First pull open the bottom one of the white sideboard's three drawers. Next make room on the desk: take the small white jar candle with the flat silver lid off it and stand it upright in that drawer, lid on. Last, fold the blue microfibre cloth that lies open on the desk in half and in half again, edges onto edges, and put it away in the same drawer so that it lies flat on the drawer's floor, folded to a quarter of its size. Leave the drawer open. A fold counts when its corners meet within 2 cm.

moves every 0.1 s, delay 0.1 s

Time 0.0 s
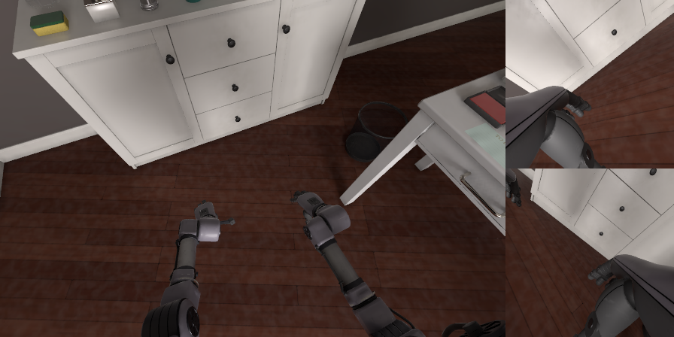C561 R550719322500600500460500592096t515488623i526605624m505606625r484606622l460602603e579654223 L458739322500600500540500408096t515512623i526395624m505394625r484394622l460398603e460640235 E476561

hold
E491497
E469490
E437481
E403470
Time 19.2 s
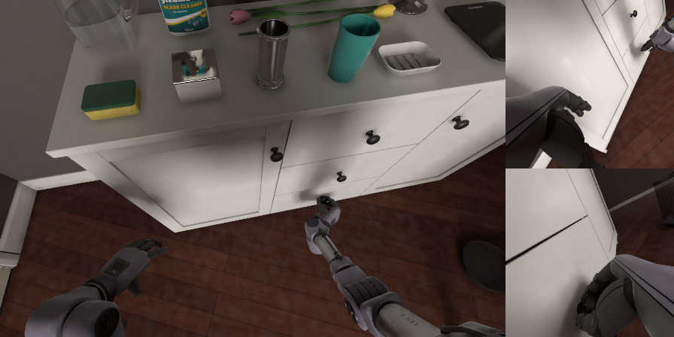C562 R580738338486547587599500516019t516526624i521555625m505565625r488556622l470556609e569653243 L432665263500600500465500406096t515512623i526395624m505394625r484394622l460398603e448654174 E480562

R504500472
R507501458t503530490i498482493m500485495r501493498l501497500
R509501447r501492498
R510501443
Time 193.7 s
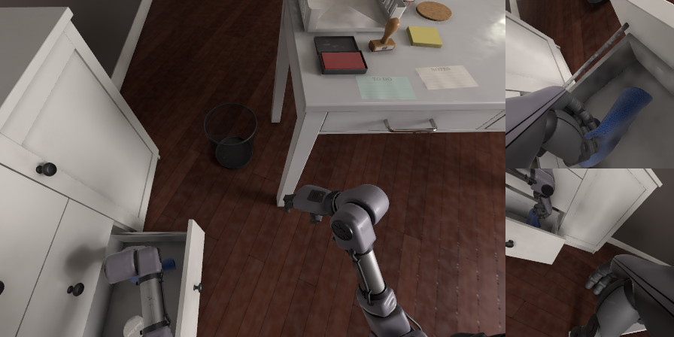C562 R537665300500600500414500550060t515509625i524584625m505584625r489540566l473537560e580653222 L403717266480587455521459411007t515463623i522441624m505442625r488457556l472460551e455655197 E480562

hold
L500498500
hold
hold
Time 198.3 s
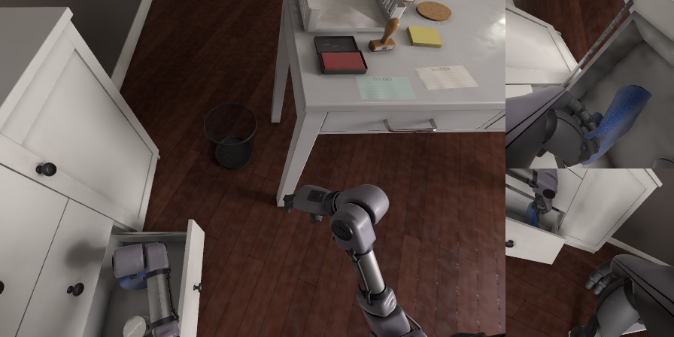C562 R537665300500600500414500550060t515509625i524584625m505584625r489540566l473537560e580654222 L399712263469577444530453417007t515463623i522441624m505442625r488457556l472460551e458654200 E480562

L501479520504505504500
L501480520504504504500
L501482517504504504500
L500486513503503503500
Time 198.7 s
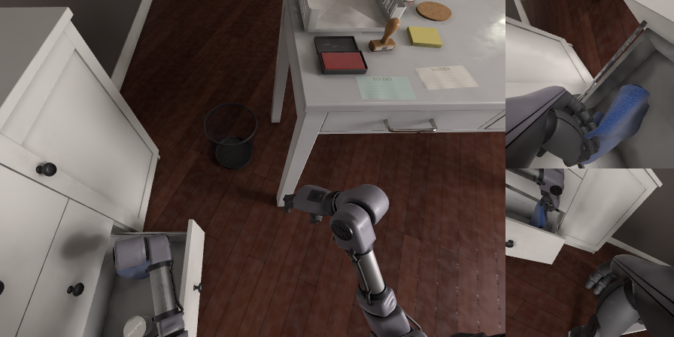C562 R537665300500600500414500550060t515509625i524584625m505584625r489540566l473537560e580654222 L399703272460578452527460412006t515463623i522441624m505441625r488457556l472460551e461654203 E480562

L500490510502502502500
L499492513
L499493514
L500502496
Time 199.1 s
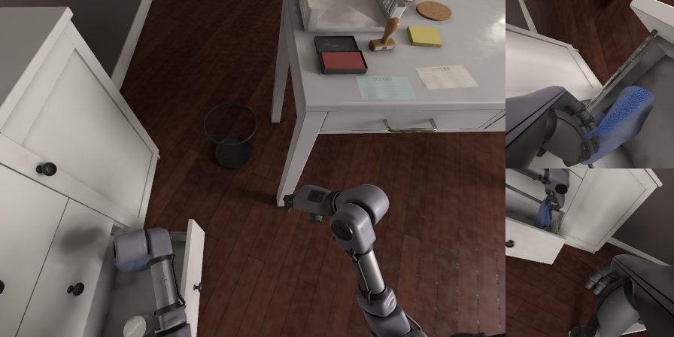C562 R537665300500600500414500550060t515509625i524584625m505584625r489540566l473537560e580653222 L399699277457578455526463411006t515463623i522441624m505441625r488457556l472460551e462653207 E480562

L501509478
L501504490
L500493513
L499496509
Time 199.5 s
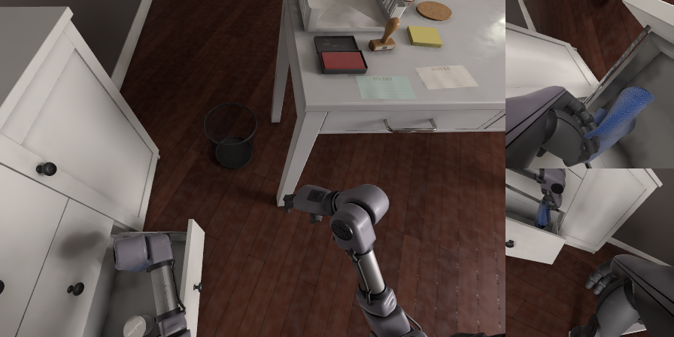C562 R537665299500600500414500550060t515509625i524584625m505584625r489540566l473537560e580653222 L399700275457578455526463411006t515463623i522441624m505441625r488457556l472460551e462654204 E480562

L500507488
L501507485
L500499499
L500495509
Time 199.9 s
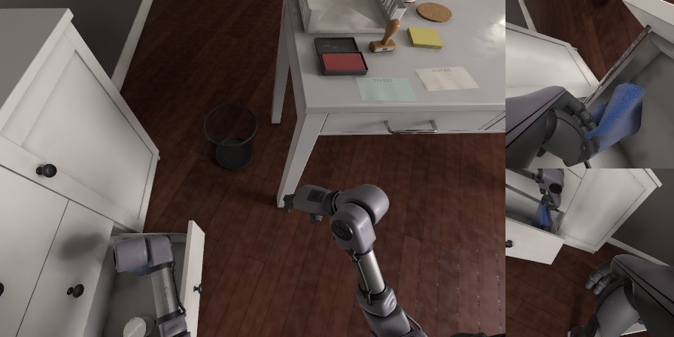C562 R537665300500600500414500550060t515509625i524584625m505584625r489540566l473537560e580653222 L399700273457578455526463411006t515463623i522441624m505441625r488457556l472460551e462654203 E480562

hold
hold
hold
hold
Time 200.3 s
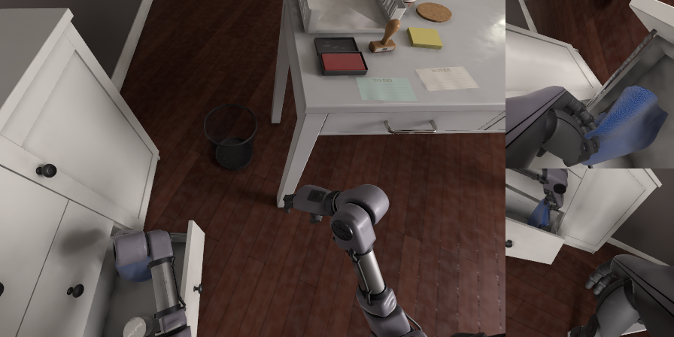C562 R537665300500600500414500550060t515509625i524584625m505584625r489540566l473537560e580654221 L399699276457578456526463411006t515462623i522441624m505441625r488457556l472460551e462653205 E480562

hold
hold
hold
hold
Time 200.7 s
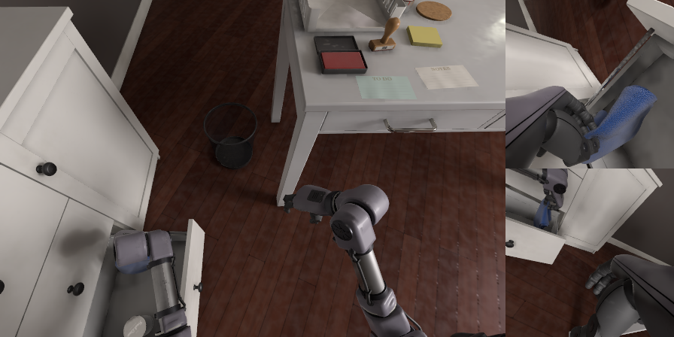C562 R537665300500600500414500550060t515509625i524584625m505584625r489540566l473537560e580653222 L399699275457578455526463411006t515463623i522441624m505441625r488457556l472460551e462653205 E480562

hold
hold
hold
hold
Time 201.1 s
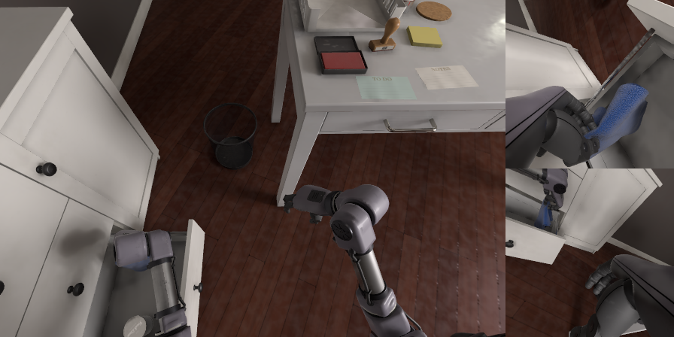C562 R537665300500600500414500550060t515509625i524584625m505584625r489540566l473537560e580653222 L399699275457578455526463411006t515463623i522441624m505441625r488457556l472460551e462653205 E480562

hold
hold
hold
hold
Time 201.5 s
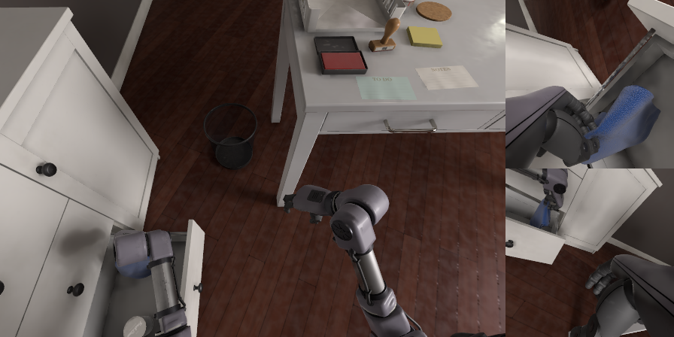C562 R537665300500600500414500550060t515509625i524584625m505584625r489540566l473537560e580654222 L399699275457578455526463411006t515462623i522441624m505441625r488457556l472460551e462653205 E480562

hold
hold
hold
hold
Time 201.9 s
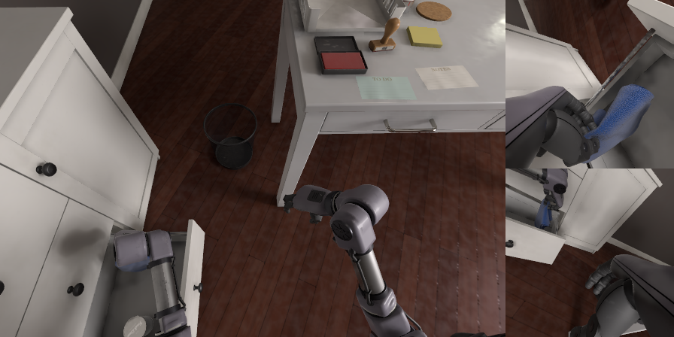C562 R537665300500600500414500550060t515509625i524584625m505584625r489540566l473537560e580654222 L399699275457578455526463411006t515463623i522441624m505441625r488457556l472460551e462653205 E480562

hold
hold
hold
hold
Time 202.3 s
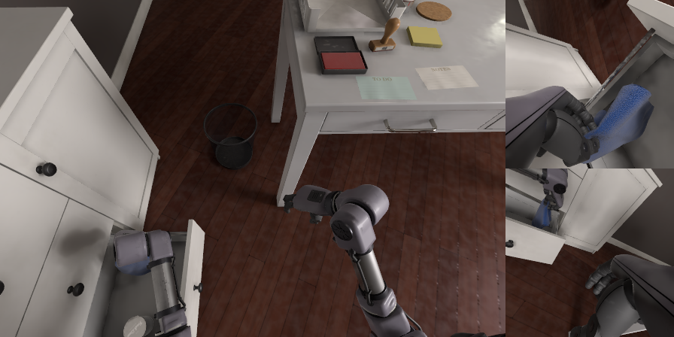C562 R537665300500600500414500550060t515509625i524584625m505584625r489540566l473537560e580654222 L399699275457578455526463411006t515462623i522441624m505441625r488457556l472460551e462653205 E480562

hold
hold
hold
hold
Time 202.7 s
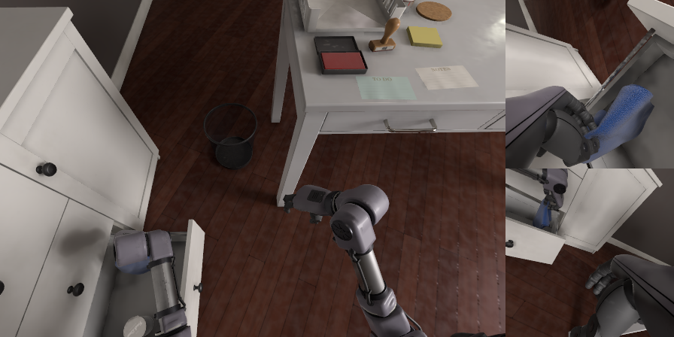C562 R537665300500600500414500550060t515509625i524584625m505584625r489540566l473537560e580654222 L399699275457578455526463411006t515463623i522441624m505441625r488457556l472460551e462653205 E480562

hold
hold
hold
hold
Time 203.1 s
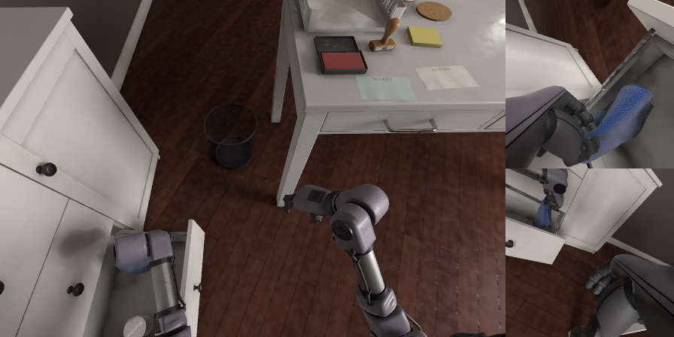C562 R537665300500600500414500550060t515509625i524584625m505584625r489540566l473537560e580654222 L399699275457578455526463411006t515463623i522441624m505441625r488457556l472460551e462653205 E480562

hold
hold
hold
hold
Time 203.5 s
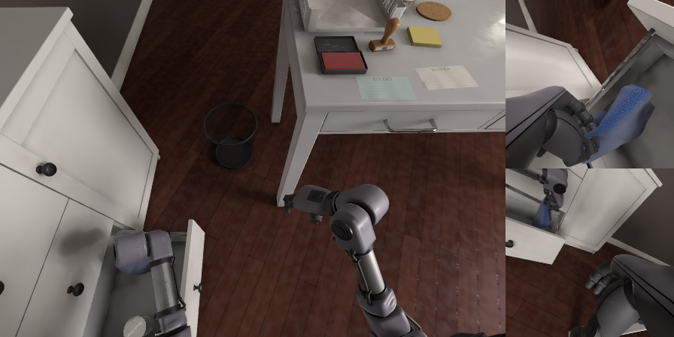C562 R537665300500600500414500550060t515509625i524584625m505584625r489540566l473537560e580654222 L399699275457578455526463411006t515463623i522441624m505441625r488457556l472460551e462653205 E480562

hold
hold
hold
hold
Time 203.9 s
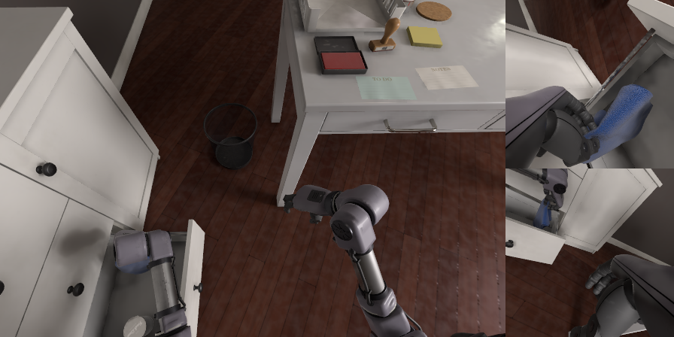C562 R537665300500600500414500550060t515509625i524584625m505584625r489540566l473537560e580654222 L399699275457578455526463411006t515463623i522441624m505441625r488457556l472460551e462653205 E480562

hold
hold
hold
hold
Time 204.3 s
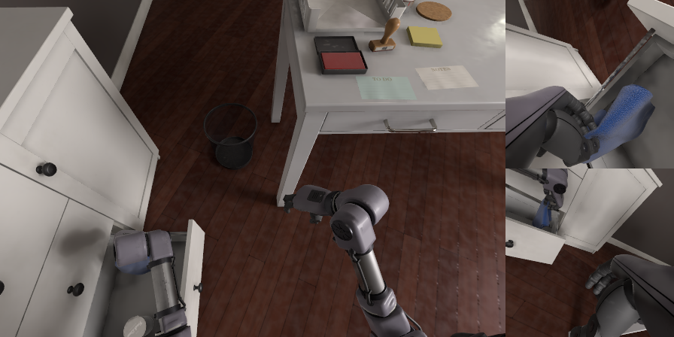C562 R537665300500600500414500550060t515509625i524584625m505584625r489540566l473537560e580654222 L399699275457578455526463411006t515463623i522441624m505441625r488457556l472460551e462653205 E480562

hold
hold
hold
hold
L500502502
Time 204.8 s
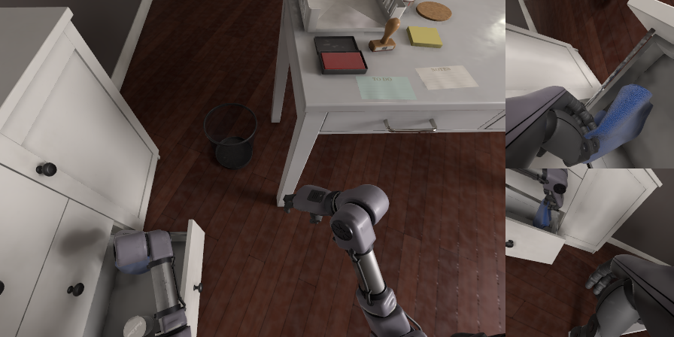C562 R537665300500600500414500550060t515509625i524584625m505584625r489540566l473537560e580654222 L399699275457578455526463411006t515463623i522441624m505441625r488457556l472460551e462653205 E480562

L499505505
L499508510499500500500
L500511514499499500500
L500514516498499500500
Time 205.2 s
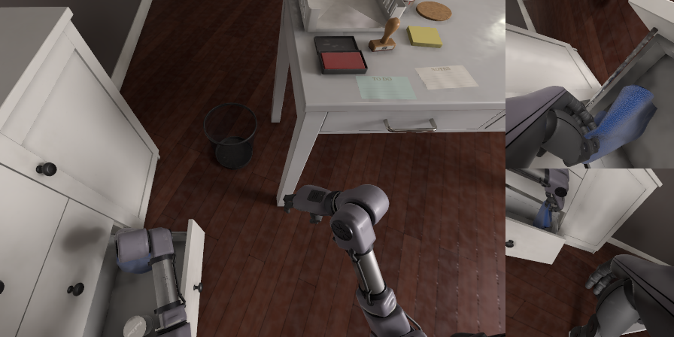C562 R537665300500600500414500550060t515509625i524584625m505584625r489540566l473537560e580653222 L399702278457578454526462411006t515463623i522441624m505441625r488457556l472460551e461653207 E480562

L500515515498499500500
L500515511498499500500
L500516506498499500500
L500517500498499500500
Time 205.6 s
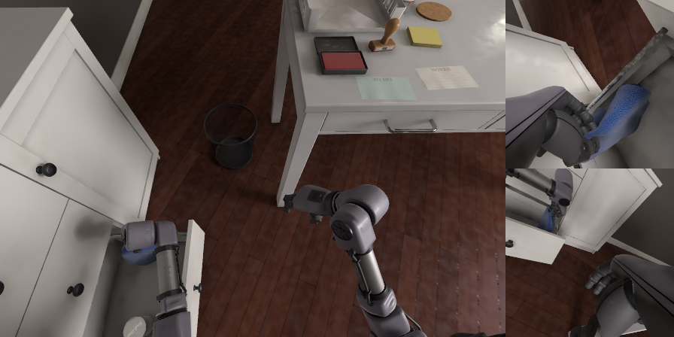C562 R537665300500600500414500550060t515509625i524584625m505584625r489540566l473537560e580654222 L399708283458576451528460413006t515463623i522441624m505441625r488457556l472460551e460651214 E480562

L500517497498498500500
L499515493498498499500
L499514491498499499500
L499513488498499500500
